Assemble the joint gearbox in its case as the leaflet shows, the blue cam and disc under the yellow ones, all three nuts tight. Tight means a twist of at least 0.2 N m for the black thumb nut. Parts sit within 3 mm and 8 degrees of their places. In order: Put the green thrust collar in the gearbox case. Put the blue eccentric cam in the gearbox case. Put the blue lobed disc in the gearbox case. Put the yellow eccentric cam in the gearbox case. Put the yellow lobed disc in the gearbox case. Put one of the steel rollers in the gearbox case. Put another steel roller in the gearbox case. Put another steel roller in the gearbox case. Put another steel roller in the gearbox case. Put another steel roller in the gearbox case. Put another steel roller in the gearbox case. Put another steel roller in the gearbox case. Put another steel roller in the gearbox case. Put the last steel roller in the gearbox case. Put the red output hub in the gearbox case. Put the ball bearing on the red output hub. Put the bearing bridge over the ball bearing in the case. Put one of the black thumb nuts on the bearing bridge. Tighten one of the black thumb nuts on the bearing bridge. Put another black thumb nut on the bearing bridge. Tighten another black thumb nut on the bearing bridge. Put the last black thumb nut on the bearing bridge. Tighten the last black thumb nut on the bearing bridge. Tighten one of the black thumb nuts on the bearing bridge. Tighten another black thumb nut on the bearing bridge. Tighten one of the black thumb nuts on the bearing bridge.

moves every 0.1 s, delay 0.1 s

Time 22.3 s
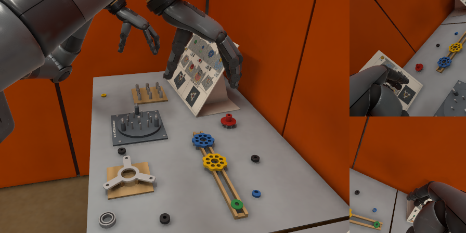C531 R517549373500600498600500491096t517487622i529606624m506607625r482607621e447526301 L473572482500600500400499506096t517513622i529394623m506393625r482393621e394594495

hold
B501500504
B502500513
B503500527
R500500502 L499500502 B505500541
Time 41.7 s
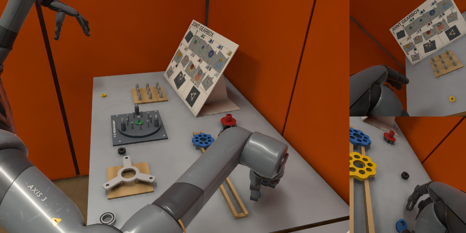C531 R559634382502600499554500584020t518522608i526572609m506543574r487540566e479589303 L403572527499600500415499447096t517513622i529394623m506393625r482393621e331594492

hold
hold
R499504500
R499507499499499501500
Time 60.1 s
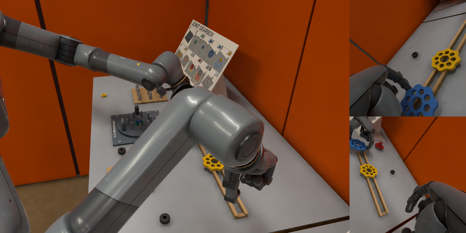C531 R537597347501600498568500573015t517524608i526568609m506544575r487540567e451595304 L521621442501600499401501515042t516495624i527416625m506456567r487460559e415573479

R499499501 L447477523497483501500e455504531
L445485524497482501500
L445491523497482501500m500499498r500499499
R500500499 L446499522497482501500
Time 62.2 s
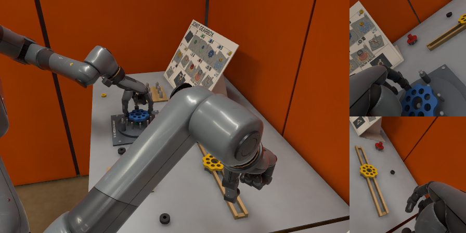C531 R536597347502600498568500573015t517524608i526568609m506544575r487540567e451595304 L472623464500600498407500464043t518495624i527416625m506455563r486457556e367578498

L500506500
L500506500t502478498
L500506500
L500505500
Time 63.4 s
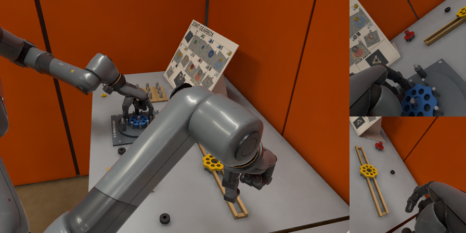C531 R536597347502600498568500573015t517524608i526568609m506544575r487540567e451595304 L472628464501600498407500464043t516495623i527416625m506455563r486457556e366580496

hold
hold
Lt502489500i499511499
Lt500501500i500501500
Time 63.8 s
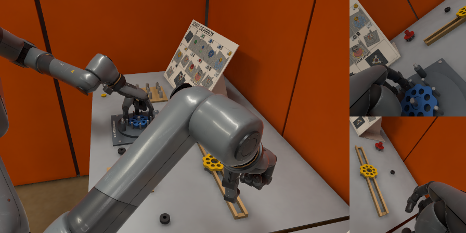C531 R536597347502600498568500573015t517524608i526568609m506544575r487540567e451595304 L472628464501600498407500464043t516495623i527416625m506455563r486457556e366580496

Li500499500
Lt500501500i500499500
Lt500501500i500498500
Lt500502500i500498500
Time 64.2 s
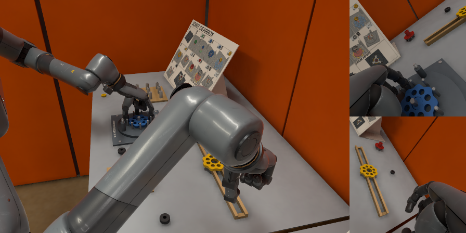C531 R536597347502600498568500573015t517524608i526568609m506544575r487540567e451595304 L472628464501600498407500464047t516497623i527413625m506455563r486457556e366580496

Lt500505500i500494500m500501504r500502504
Lt500503500m500500506r500503506
Lt501500500m500500506r500502507
Lm500500506r500501506
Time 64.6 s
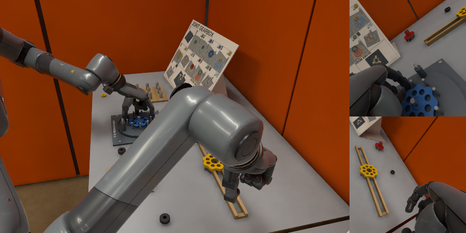C531 R536597347502600498568500573015t517524608i526568609m506544575r487540567e451595304 L472628464501600498407500464052t516501623i528408625m506455569r487460562e366580496

L500497500m500500505
L500493500m500501504
L499485501r500500501
L496476504500501500500
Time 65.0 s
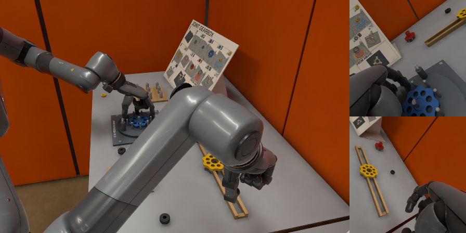C531 R536597347502600498568500573015t517524608i526568609m506544575r487540567e451595304 L472626464500600498407500464051t517499623i528408625m506456574r487460566e366580497

L491472510500502501500r500500501
L484475520501503501500
L476482531501505500500e467467514
L468491541500507500500e454456513
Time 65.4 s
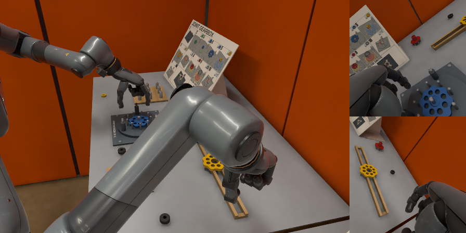C531 R536597347501600498568500573015t517524608i526568609m506544575r487540567e451595304 L466615472500600499405500469051t517499623i528408625m506457574r487460567e358569502

R499499501 L462496547500508500500
R500499501 L460499550500508500500
R500500500 L460501550500508501500
L461503550500509501500
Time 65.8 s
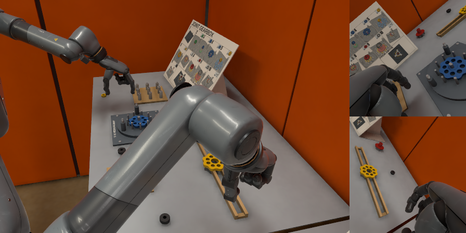C531 R536597348502600498568500573015t517524608i526568609m506544575r487540567e451595304 L448614494500600499402499481051t517499623i528408625m506457574r487460567e337545503

L462508550500509500500
L463516549501508500500
L466524544501507500500
L473529536500505500500
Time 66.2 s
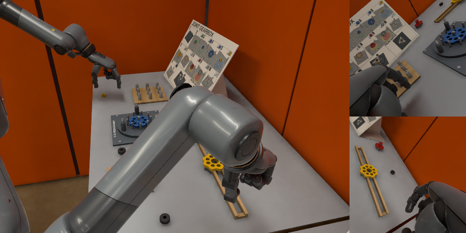C531 R536597348502600498568500573015t517524608i526568609m506544575r487540567e451595304 L432620514500600500400500493051t517499623i528408625m506457574r487460567e333527500

L482526525500504500500
L490519513
L495510505
hold
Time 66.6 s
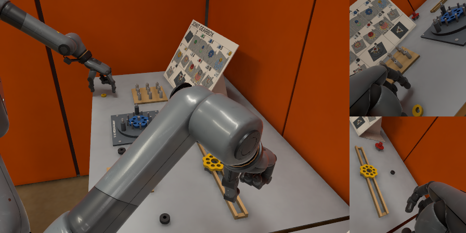C531 R536597348502600498568500573015t517524608i526568609m506544575r487540567e451595304 L427629522500600500400500497051t517499623i528408625m506457574r487460567e333530501

hold
hold
hold
Lt500501500
Lt500504500i501496500
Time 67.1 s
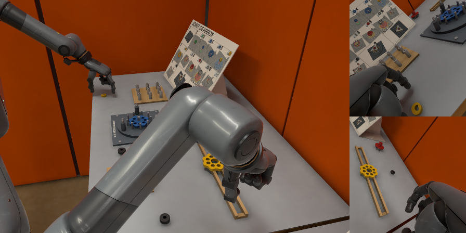C531 R536597348502600498568500573015t517524608i526568609m506544575r487540567e451595304 L427629521500600500400500497051t517499623i528408625m506457574r487460567e333531501

Lt500508500i501491500
Lt500511499i501489499
Lt500509499i501492499
hold
hold
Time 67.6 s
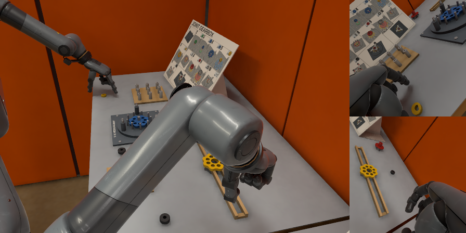C531 R536597348502600498568500573015t517524608i526568609m506544575r487540567e451595304 L427629521500600500400500497068t517511623i529396624m506457574r487460567e333531501

Lt500501500
Lt500501500
hold
Lt500499500i500501500
L500501500500502501500t500494502i499506501
L500501500500506501500t500489502i499511501
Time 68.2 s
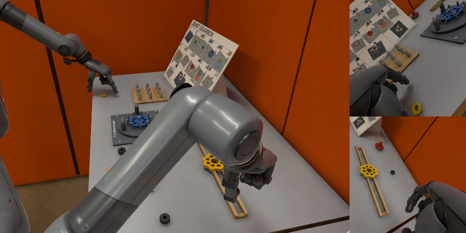C531 R536597348502600498568500573015t517524608i526568609m506544575r487540567e451595304 L427629521499600500400499498068t517511622i529397624m506457574r487460567e333531501

L501500501501507500500t500485500i499515498
L501499501501506500500t500487497i499513495
L500501500500505500500t500490492i499512488
L500504499t500489486i499511487
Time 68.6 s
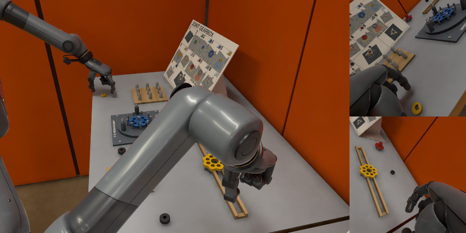C531 R536597348502600498568500573015t517524608i526568609m506544575r487540567e451595304 L427629522499600501400499507041t517494620i527416619m506457574r487460567e334532501

L500510500t500489487i499510490
L500516500t500490492i499509496
L500516500t500492497i500502499
L500513500t500496499i500503500
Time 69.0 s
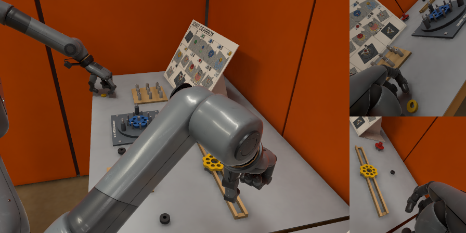C531 R536597348502600498568500573015t517524608i526568609m506544575r487540567e451595304 L427635521499600500400499508022t517481608i526428609m506457574r487460567e334537502

L500508500i500503499
Lt500502500i500501500
Lt500501500i500501500
Lt501493498i500508497m500500498r500500498
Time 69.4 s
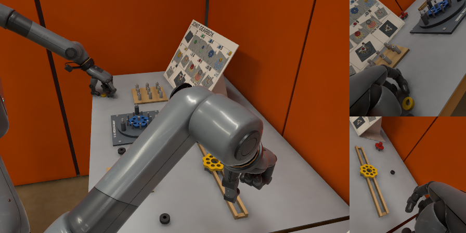C531 R536597348502600498568500573015t517524608i526568609m506544575r487540567e451595304 L427637522499600501400499508021t517480608i526429609m506457574r487460567e334539502

Lt501490498i499510497m500500497r500500497
Li500507498m500500497r500500497
Li500503500m500500497r500500497
Lt500497500i500503500m500500497r500500497
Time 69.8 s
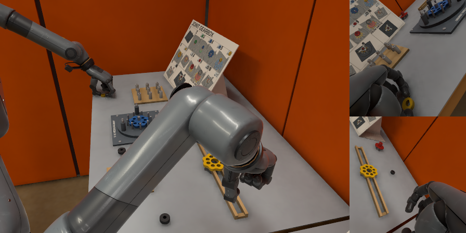C531 R536597348502600498568500573015t517524608i526568609m506544575r487540567e451595304 L427637522499600501400499508008t518472606i525437607m506456571r487460563e334539502

Lt500497500i500504500m500500497r500500497
Lt500495499i499505499m500500497r500500497
Lt500494499i499506499m500500497r500500497
Lt501494498i500506498m500500497
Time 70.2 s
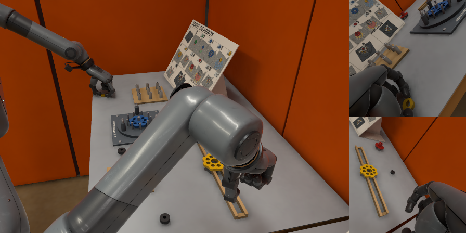C531 R536597348502600498568500573015t517524608i526568609m506544575r487540567e451595304 L427637521499600501400499508007t517471607i525438608m506456567r487460559e334539502

L500500500t501496499i500505499m500500497r500499498
L500497500m500499498
L503491496500499500500m500499498r500499499
L508482489500498500500t501495498i500506497r500499499
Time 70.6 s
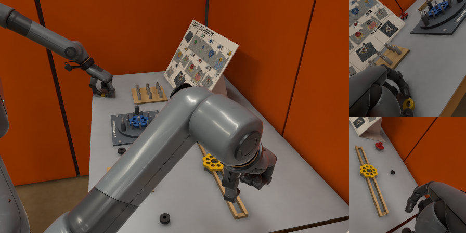C531 R536597348502600498568500573015t517524608i526568609m506544575r487540567e451595304 L427636521499600500400499507007t517471607i525439609m506456564r487459558e334538502

L514475481500496500500
L522471470500494500500
L528473461500493500500
L533478455500492500500
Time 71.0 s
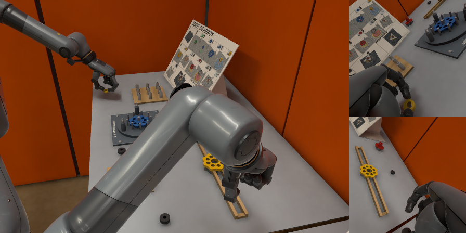C531 R536597348502600498568500573015t517524608i526568609m506544575r487540567e451595304 L437624509499600501400499499007t517471607i525439609m506455563r487458557e334534502

L536485452500491500500
L538491452500490499500
L538496452500490499500
L538499452500491500500
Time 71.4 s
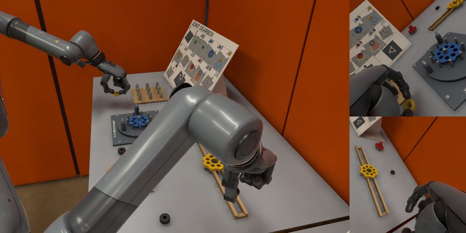C531 R536597348502600498568500573015t517524608i526568609m506544575r487540567e451595304 L453619488499600500401499485007t517471607i525439608m506455563r487458557e341556503

L537500453500491500500
L536500454500491499500
L532502458500492499500
L525508467501494500500
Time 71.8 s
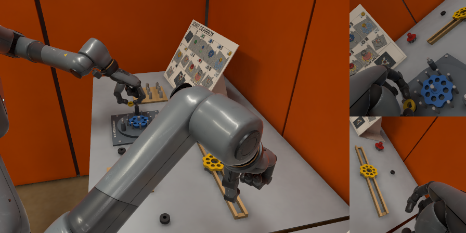C531 R536597348502600498568500573015t517524608i526568609m506544575r487540567e451595304 L468620468499600500404499472007t517471607i525439608m506455563r487458557e361577498

L517512477501496500500
L509512487500498500500
L503509495
hold
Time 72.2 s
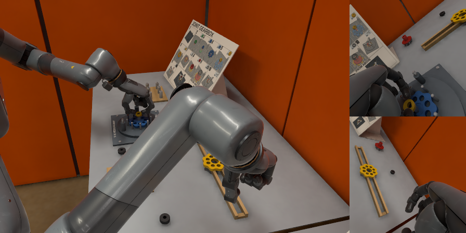C531 R536597348502600498568500573015t517524608i526568609m506544575r487540567e451595304 L473624461499600501405499468007t517471607i525439608m506455563r487458557e368583495

L500501500
hold
hold
L500496500498499500500e500496503
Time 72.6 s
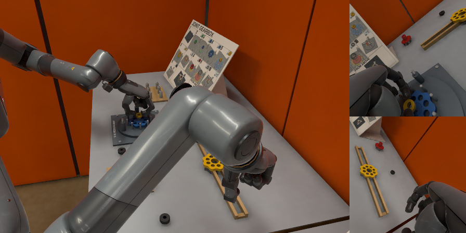C531 R536597348502600498568500573015t517524608i526568609m506544575r487540567e451595304 L473624461499600500405499468007t517471607i525439608m506455563r487458557e369583494

L500493501496498499500
L499493502493497499500
L498497502490496500500
L499502501491496500500
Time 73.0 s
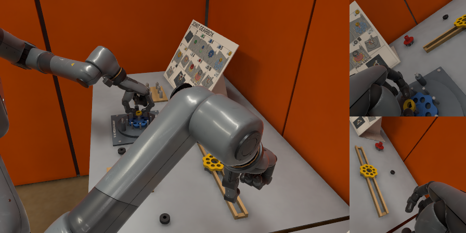C531 R536597348502600498568500573015t517524608i526568609m506544575r487540567e451595304 L473622461500600490407496464007t517471607i525439608m506455563r487458557e367582495

L500506501494497500500
L500505501
hold
hold
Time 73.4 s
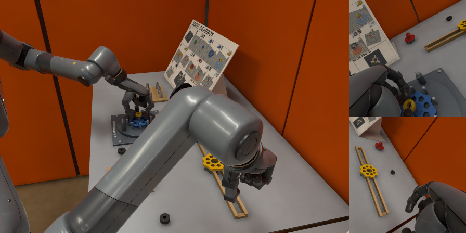C531 R536597348502600498568500573015t517524608i526568609m506544575r487540567e451595304 L473624462500599485408494462007t517471607i525439608m506455563r487458557e365583495

hold
L500500499500500499500
L500500499499501499500
L500501499499501499500
L500503500t502495499i500506497r500499500
L499505500
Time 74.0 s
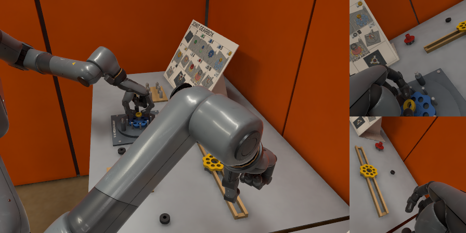C531 R536597348502600498568500573015t517524608i526568609m506544575r487540567e451595304 L473624461501599484407495463007t517471607i525439608m506455563r487458557e365583495

L500505500
L500505500
L500505500
L499505499
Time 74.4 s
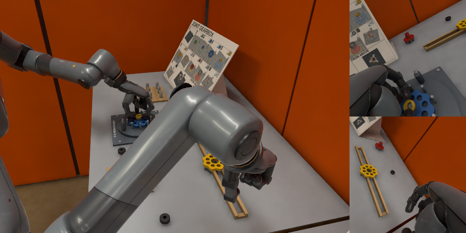C531 R536597348502600498568500573015t517524608i526568609m506544575r487540567e451595304 L473626461501599484407495463007t518472608i525440608m506455563r486457557e364584494

L499503499
L500502499
hold
hold
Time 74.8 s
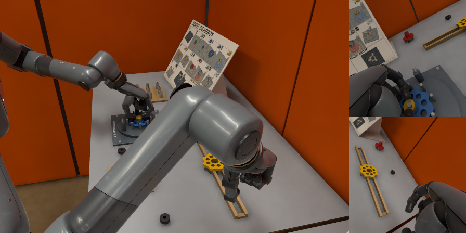C531 R536597348502600498568500573015t517524608i526568609m506544575r487540567e451595304 L473627461501599484407495463007t518471608i525440608m506455563r486457557e364584494

hold
Lt501497499i500503499
Lt500499500i500501500
Lt500501500i500499500
Lt500502500i500498500
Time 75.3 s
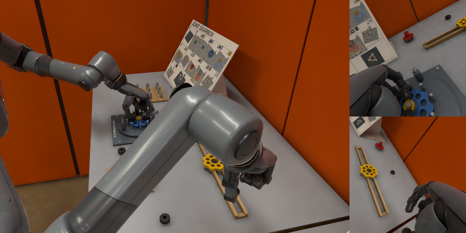C531 R536597348502600498568500573015t517524608i526568609m506544575r487540567e451595304 L473627461501599484407495463007t518471608i525439609m506455563r486457557e364584494

Lt500503500i500497500
Lt500504500i501494500m500501504r500501503
Lm500501507r500502506
Lt500501499m500501509r500502507
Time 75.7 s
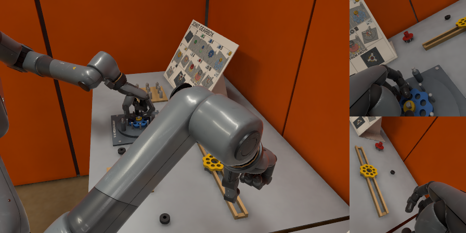C531 R536597348502600498568500573015t517524608i526568609m506544575r487540567e451595304 L473627461501599484407495463013t518475608i526434608m506456567r487458560e364584494

Li500498501
hold
L500498500r500500501
L502494499i500499500
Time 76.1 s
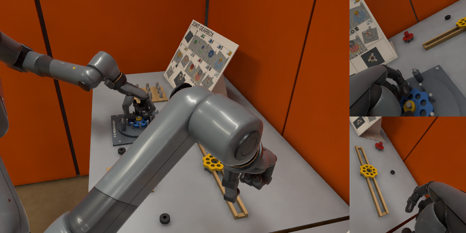C531 R536597348502600498568500573015t517524608i526568609m506544575r487540567e451595304 L473627461501599484407495463014t518475607i526433609m506457573r487459564e364584494

L507486494r500500501
L515477485501501500500m500500501r500500501
L525476477502503500500r500500501
L535480468503504500500m500499502r500500501
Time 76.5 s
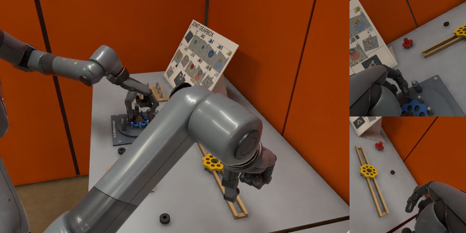C531 R536597348502600498568500573015t517524608i526568609m506544575r487540567e451595304 L479619456501599485407496464014t518475607i526432609m506457574r487459565e374584493

L542487462503504500500e557500485
L546493460504504500500r500500501e558498480
L547497459504504500500e556496473
L546499458504504500500e553494469
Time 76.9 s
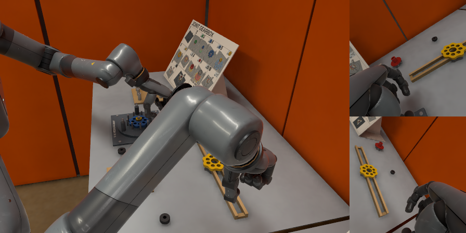C531 R536597348502600498568500573015t517524608i526568609m506544575r487540567e451595304 L499615439499600491405497470015t518475607i526432609m506456575r487459566e399584484

L546500457503504499500e549491466
L546501457503504499500e546488463
L546503459503504499500e543485459
L545507460503504499500e538484455
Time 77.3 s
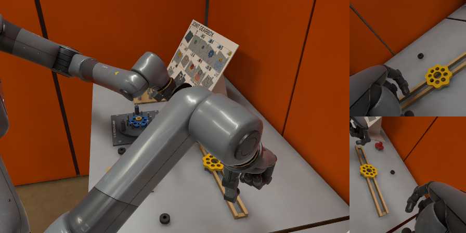C531 R536597348502600498568500573015t517524608i526568609m506544575r487540567e451595304 L519616420499600496403498476015t518475607i526432609m506456575r487459567e419578468

L539512464503503498500e530486455
L530520471502503498500e521489461
L521521481501502499500e514489472
L511516491e508492485
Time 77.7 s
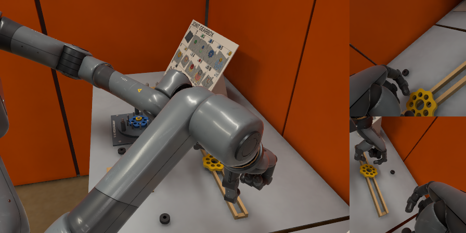C531 R536597347502600498569500573015t517524608i526568609m506544575r487540567e451595304 L533623407499600500402499480015t518475607i526432609m506456575r487459567e430572450

L504510497500500499500e503497495
L501504501
L500501501
hold
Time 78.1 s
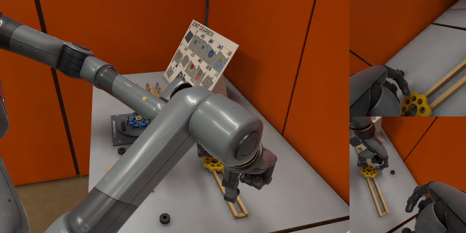C531 R536597348502600498568500573015t517524608i526568609m506544575r487540567e451596304 L534625407499600501402499480015t518475607i526432609m506456575r487459567e431571449

hold
Lt500500501i500499502
Lt499506508i500492510
Lt499519515i502478516
Lt499532513i502470512
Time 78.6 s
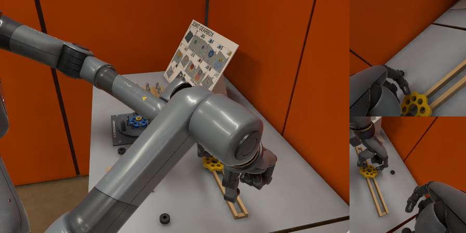C531 R536597348502600498568500573015t517524608i526568609m506544575r487540567e451595304 L534626407500600500402500480027t517482616i527421620m506456575r487459567e431571449

Lt500529506i502476504
Li501487499
Lt501507499i501494499
Lt500504499
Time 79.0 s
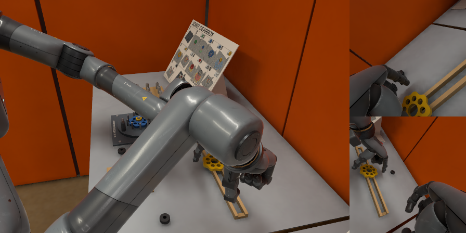C531 R536597348502600498568500573015t517524608i526568609m506544575r487540567e451595304 L534626407500600500402500480068t517511622i529396624m506456575r487459567e431571449

hold
hold
hold
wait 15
L499505499t500493502i500502501
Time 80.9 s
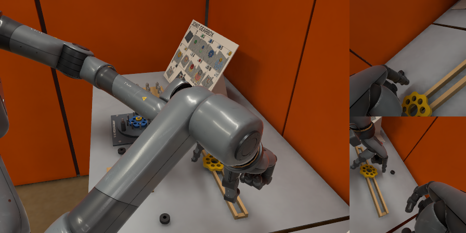C531 R536597348502600498568500573015t517524608i526568609m506544575r487540567e451595304 L534626407500600500402500480070t517513622i529396624m506456575r487459567e431571449

L499510499t500490502i499505501e501499499
L500511499e501497500
L500510500i499505500e501497500
Lt500498500i500504500
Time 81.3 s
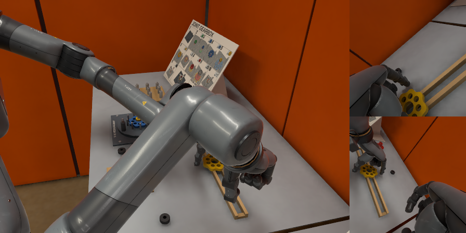C531 R536597348502600498568500573015t517524608i526568609m506544575r487540567e451595304 L534630406499600500402500480058t517503624i528402625m506456575r487459567e431570449

L500501500t500496501i500503501
Lt500487501i499511501m500501497r500500498
L500500500t500498500i500502500m500501500r500501500
Lt500502499i500497499r500500501
